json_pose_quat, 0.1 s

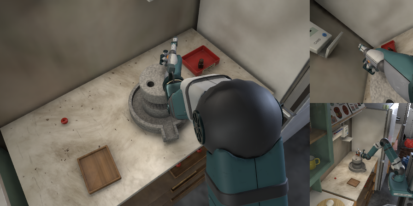R 608 -407 226, 100 -5 -1, -5 -96 -26, 0, tips 65 95 80, 21 38 61, 4 42 60. Base. Camera 214 19 789, 39 -40 -83, -76 -64 -5
{"arm": {"position": [0.608, -0.407, 0.226], "rotation": [0.075, -0.703, 0.114, -0.698], "gripper": 0.000, "thumb": [0.065, 0.095, 0.080], "index": [0.021, 0.038, 0.061], "middle": [0.004, 0.042, 0.060]}, "base": [0.000, 0.000, 0.000]}

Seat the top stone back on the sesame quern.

{"arm": {"position": [0.606, -0.406, 0.229], "rotation": [0.078, -0.712, 0.123, -0.687], "thumb": [0.064, 0.095, 0.080], "index": [0.023, 0.043, 0.057], "middle": [0.005, 0.044, 0.056]}}
